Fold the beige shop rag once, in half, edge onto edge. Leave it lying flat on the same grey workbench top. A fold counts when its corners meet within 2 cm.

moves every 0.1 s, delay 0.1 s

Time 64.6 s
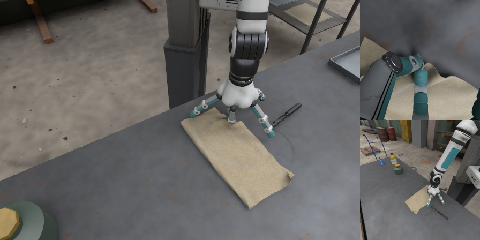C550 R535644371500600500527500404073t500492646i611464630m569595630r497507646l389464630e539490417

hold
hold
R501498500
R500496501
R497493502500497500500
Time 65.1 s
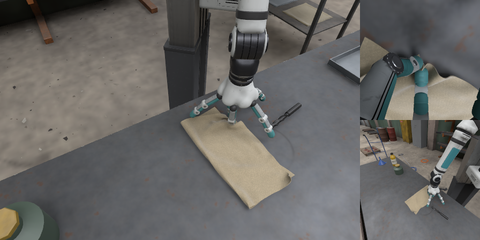C550 R535643371500600500527500404073t500493646i611464630m569595630r496509646l389464630e539490417

R492489503500493500500
R486490504500491500500
R483495504500490500500
R484500503500491500500
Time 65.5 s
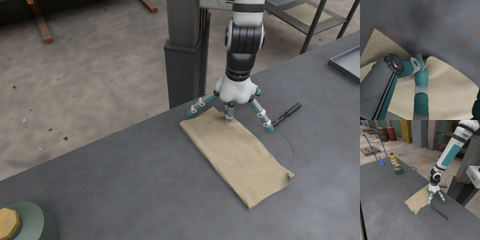C550 R532640372500600500535500406073t500493645i611464630m569595630r496509646l389464630e537488420

R487502502500493500500
R492502502
hold
hold
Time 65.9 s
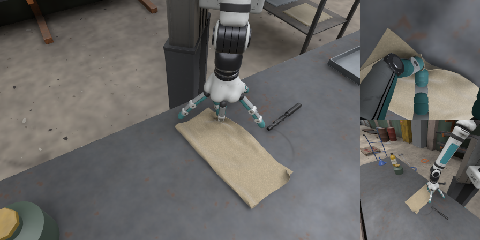C550 R526641373500600500545500410073t500494645i611464630m569595630r496509647l389464630e534488420

hold
R498487495
R495474489
R493468487
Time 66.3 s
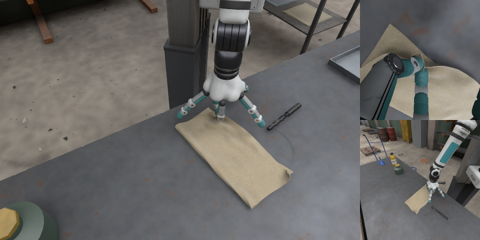C550 R525637371500600500544500410073t500494645i611464630m569595630r496509647l389464630e534487421

R491470487
R488471486
R487474487
R492484492
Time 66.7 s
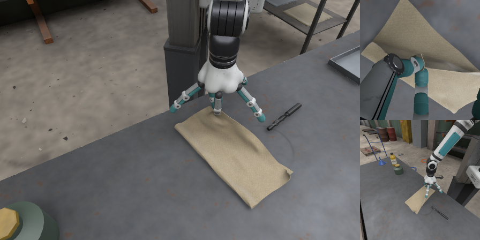C550 R521624365500600500545500410073t500494645i611464630m569595630r496509647l389464630e534483427

hold
R500499501500499501500
hold
hold
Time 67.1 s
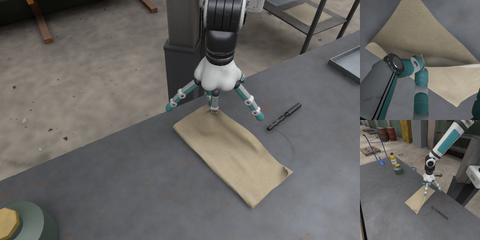C550 R519622364500600500545500411073t500494645i611464630m569595630r496509647l389464630e534482429

hold
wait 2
R493497494
R485495487
R481498485
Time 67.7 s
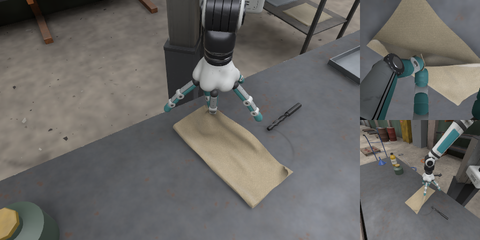C550 R517621362499600500545500411073t500494645i611464630m569595630r496509647l389464630e533482428

R482503487
R489503493
hold
hold
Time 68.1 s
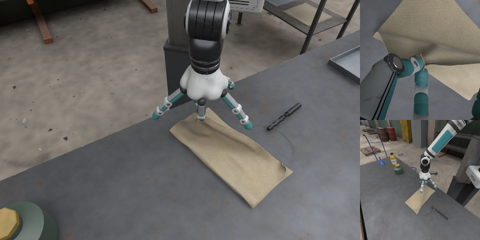C550 R511622357500600500545500411073t500494645i611464630m569595630r496509647l389464630e530485425

hold
hold
hold
hold
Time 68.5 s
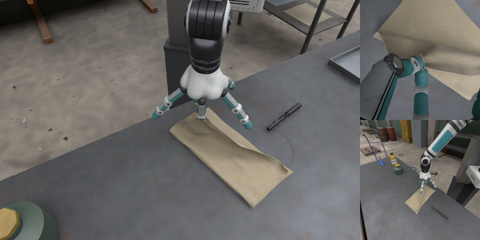C550 R511622357500600500545500411073t500494645i611464630m569595630r496509647l389464630e530485425

R502500502
R509502509
R516505516500500499500
R521512522500499499500
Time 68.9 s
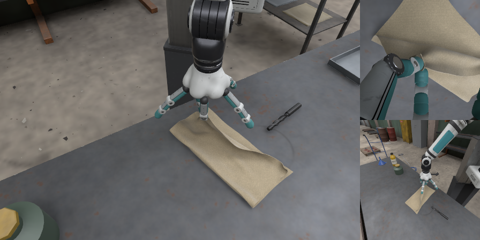C550 R513623360500600500545500411073t500494645i611464630m569595630r496509647l389464630e531484425

R522520524
R518528522500499500500
R513533519500498500500
R509531514
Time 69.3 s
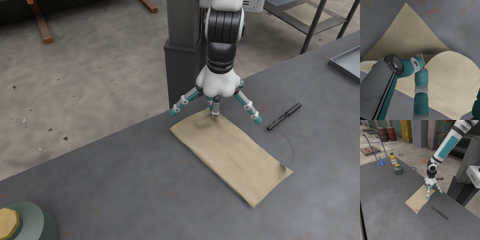C550 R521633369500600500547500412073t500494645i611464630m569595630r496509647l389464630e533485425

R505525509
R502514505
R501504502
hold
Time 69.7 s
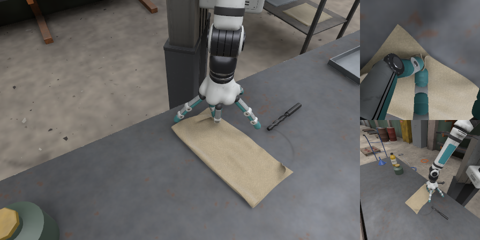C550 R523642372500600500547500412073t500494645i611464630m569595630r496509647l389464630e532489419

hold
hold
R501503501
R501506501
hold
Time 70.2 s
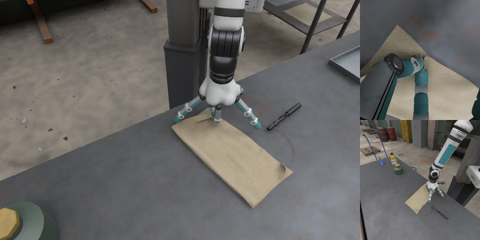C550 R523643372500600500547500412073t500494645i611464630m569595630r496509647l389464630e532489418

hold
hold
hold
Rt500489499r499497500
hold
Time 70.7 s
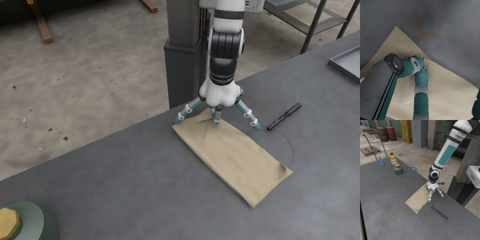C550 R523643372500600500547500412073t500493645i611464630m569595630r496509647l389464630e532490418

Rt500489499
Rt500485501
Rt500482502
Rt500481502
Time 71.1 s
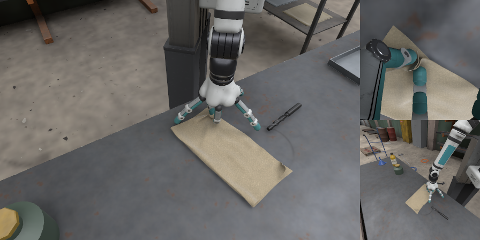C550 R523643372500600500547500412084t500476645i611464630m569595630r495506647l389464630e532490418

Rt500479502
Rt500485501
hold
hold
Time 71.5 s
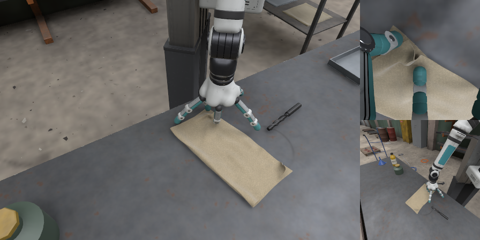C550 R523643372500600500547500412099t500453647i611464630m569595630r495506647l389464630e532490418

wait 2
R500496501
R500492501499500501500
R500493501
R501497501
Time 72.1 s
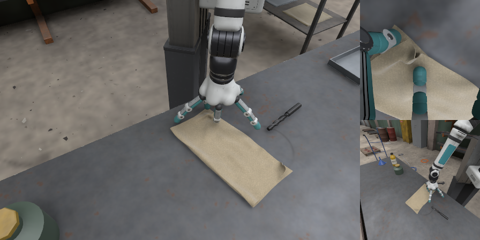C550 R523642372500600500547500412100t500451647i611464630m569595630r495506647l389464630e533489419

hold
hold
hold
Rt500516500
Rt500518500
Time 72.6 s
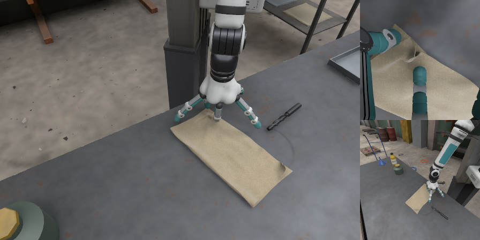C550 R523641372500600499547500412100t500451647i611464630m569595630r495506647l389464630e533489419

hold
hold
hold
hold
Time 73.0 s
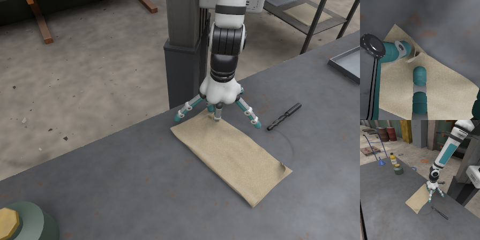C550 R523641372500600499547500412088t500469647i611464630m569595630r495506647l389464630e533489419

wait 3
R500503501
R500507501
R501505500
R501501500
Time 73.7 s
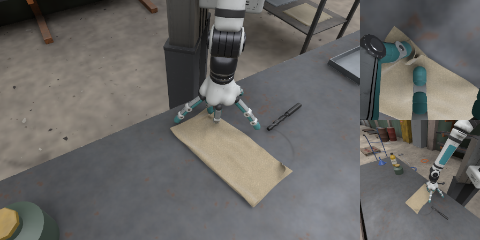C550 R523643372500600499547500412088t500469647i611464630m569595630r495506647l389464630e533490418

hold
hold
Rt500482500
hold
hold
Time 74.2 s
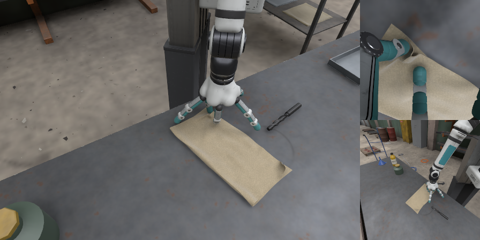C550 R523643372499600499547500412094t500461647i611464630m569595630r495506647l389464630e533490418

hold
hold
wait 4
R501501500504500501500
R501502500507500502500
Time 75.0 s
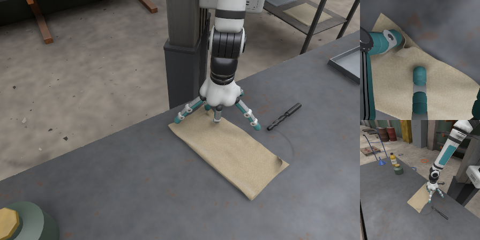C550 R523643372500600499547500412099t500452647i611464630m569595630r495506647l389464630e533490418

hold
R500501501
hold
hold
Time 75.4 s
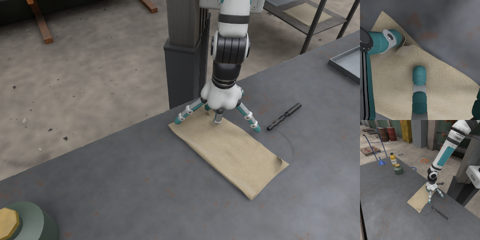C550 R523644372498600506547506412098t500452647i611464630m569595630r496504645l389464630e533491416

Rt500479500
hold
hold
Rr499502501
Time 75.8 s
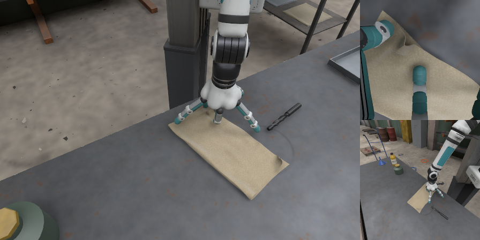C550 R523644372498600505547506412109t500436647i611464630m569595630r496504645l389464630e533491416

hold
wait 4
R502496499
R503492497
R504494493499500500500
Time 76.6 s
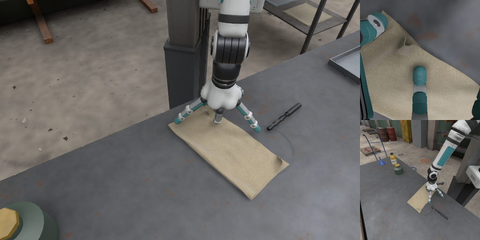C550 R523643372498600506547506412113t500431647i611464630m569595630r496505646l389464630e534491416

R505500492
R504505494499500500500
R502507498
R501505501499500500500
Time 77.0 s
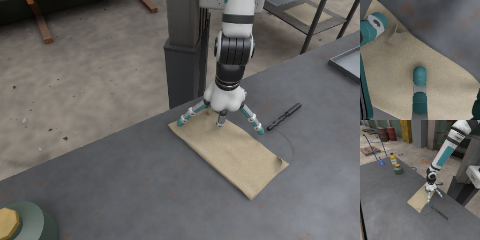C550 R525643369498600505547505412114t500431647i611464630m569595630r495506646l389464630e535492415

hold
hold
Rt500491500
Rt500496502
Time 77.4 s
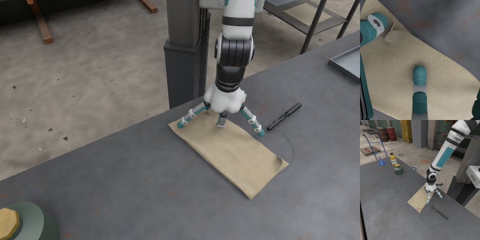C550 R525644368498600504547504412112t500431647i611464630m569595630r497504645l389464630e534492415

Rt500496501
Rt500495501
Rt500493500
Rt500493500
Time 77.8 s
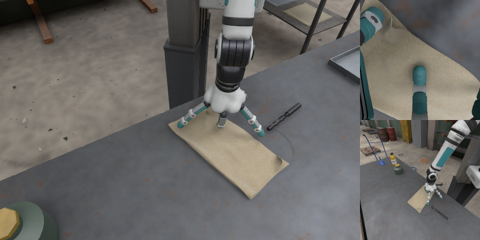C550 R525644368498600504547504412117t500424648i611464630m569595630r497504645l389464630e534492415

Rt500492499
Rt500492498
Rt500493498
Rt500496499
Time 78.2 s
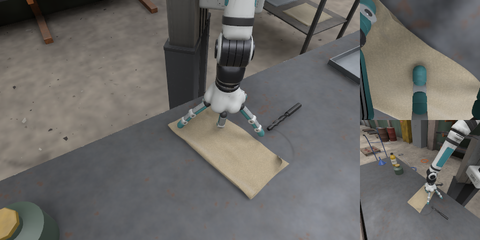C550 R525644368498600504547504412124t500412647i611464630m569595630r497504645l389464630e534492415

Rt500499500
hold
R500500501
R500494501499500499500t500501500
R500486503
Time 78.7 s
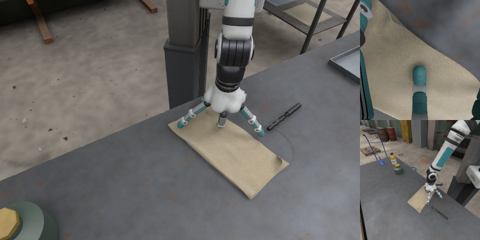C550 R525644368498600504547504412126t500410646i611464630m569595630r497504645l389464630e534492415

R499478510499500499500
R497474517498500499500
R494474526498500499500
R491478529499500499500
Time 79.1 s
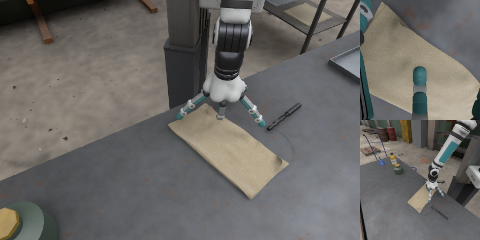C550 R525636372499600501547501412127t500411646i611464630m569595630r495506646l389464630e534486423

R494487520
hold
R501500500500500500500
hold
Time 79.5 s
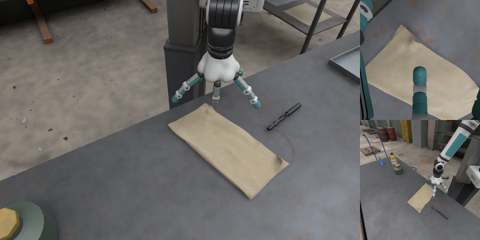C550 R522630380500600500547500412127t500411646i611464630m569595630r495506646l389464630e534480431

hold
R507497491500515500500
R515494480500531500500
R520493473501539500500
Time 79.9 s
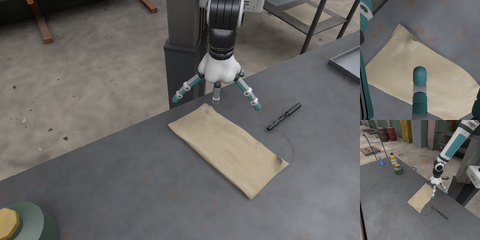C550 R523630378501600500540500408127t500411646i611464630m569595630r495506646l389464630e534480431

R521493471501542500500
R521494471500545500500
R522496470499546500500
R522497469499546500500
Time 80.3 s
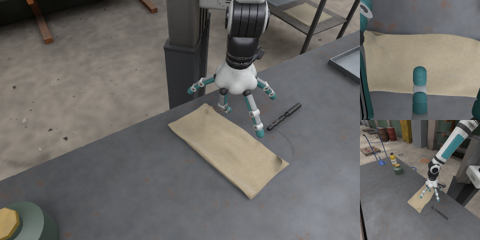C550 R532627366500600501479501402127t500411646i611464630m569595630r495506646l389464630e539483426

R521500470500546500500
R521502470500546499500
R521505469499547500500
R521507468499548500500
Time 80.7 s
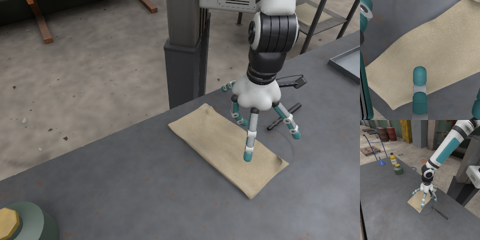C550 R541627352500600501421501438127t500411646i611464630m569595630r495506646l389464630e543488419

R520507469499546500500
R518507473500541500500
R514505480499530500500
R507502491499515500500
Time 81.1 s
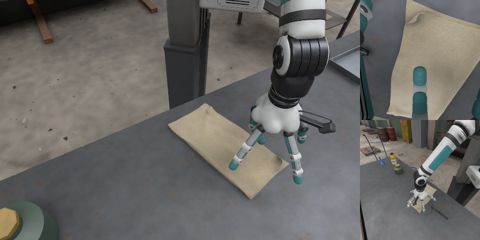C550 R550631339500600501400500501127t500411646i611464630m569595630r495506646l389464630e547496411

hold
hold
hold
hold
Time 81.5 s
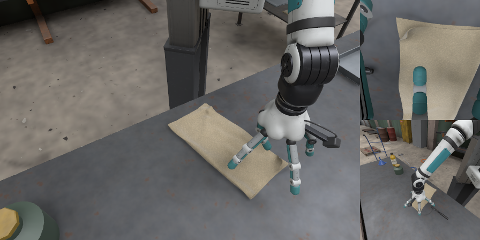C550 R552631337500600500401500515127t500411646i611464630m569595630r495506646l389464630e548497409

Rt500511501
Rt500529506
Rt500529505
Rt500525501
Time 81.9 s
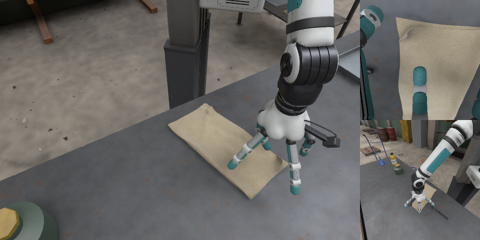C550 R552631336500600500401500514110t500436652i611464630m569595630r495506646l389464630e548497409

Rt500515498
Rt500512497
Rt500510496
hold
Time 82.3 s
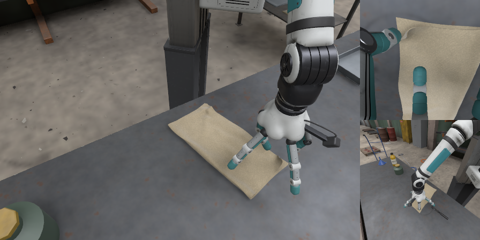C550 R552631336500600500401500514099t500453649i611464630m569595630r495506646l389464630e548497409

hold
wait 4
R499499502
hold
hold
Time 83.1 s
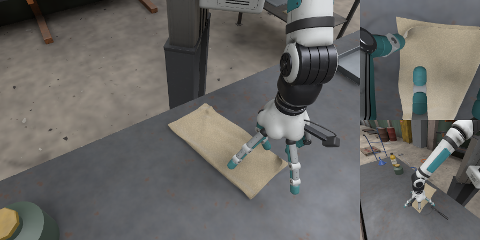C550 R552631337500600500401500514096t500458646i611464630m569595630r495506646l389464630e548497409

hold
R488509502500500499500
R478519503499500497500
R481524503
R492523502499500497500
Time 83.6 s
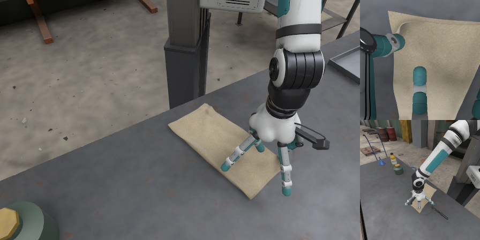C550 R547636337502600500401502514096t500458646i611464630m569595630r495506646l389464630e545499408

R499518502
R500511501500500498500
R500504501
hold
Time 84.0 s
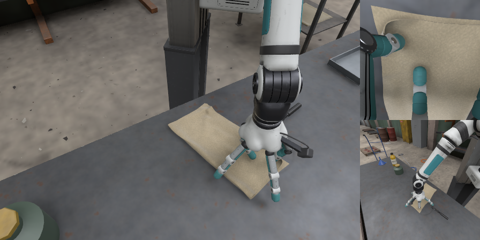C550 R545644337505600500401505514096t500458646i611464630m569595630r495506646l389464630e543503404

hold
R500500501
hold
R500501501
R500501501499500500500
R500501501
hold
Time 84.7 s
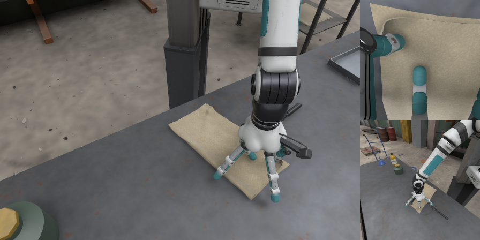C550 R545644337506600499401506514094t500458646i611464630m569595630r496504645l389464630e543504404

hold
Rt500474501
Rt500470500
Rt500474500
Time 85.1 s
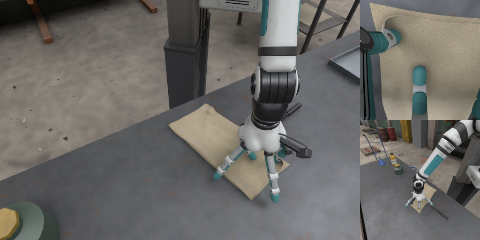C550 R545644337506600499401506514108t500437648i611464630m569595630r496504645l389464630e543504404

Rt500488499
hold
hold
hold
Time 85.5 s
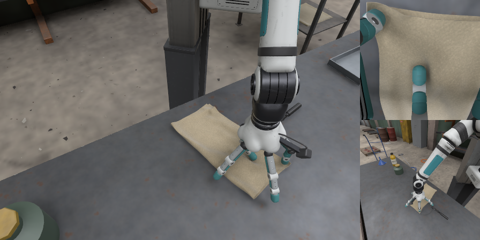C550 R545644337506600499401506514114t500426648i611464630m569595630r497503644l389464630e543504404

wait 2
Rt500495501
hold
Rt500494501
Rt500492500
Rt500491499
Rt500490498
Rt500489498
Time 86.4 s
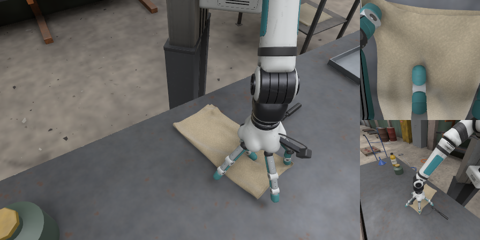C550 R545644337506600499401506514118t500420649i611464630m569595630r497503644l389464630e543504404

hold
Rt500493498
hold
Rt500497499
Rt500498499
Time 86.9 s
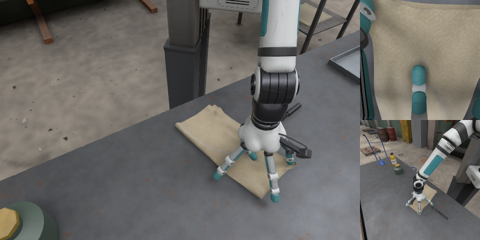C550 R545644337506600499401506514123t500413648i611464630m569595630r497502644l389464630e543504404

R501498501
R501491501500500501500
R502482501501500503500
R511472499
R523466497500500502500
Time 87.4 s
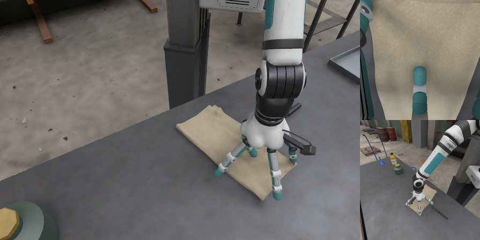C550 R546639337503600500401503514127t500411647i611464630m569595630r495506646l389464630e543502406

R526472496500500502500
R516487498
hold
hold
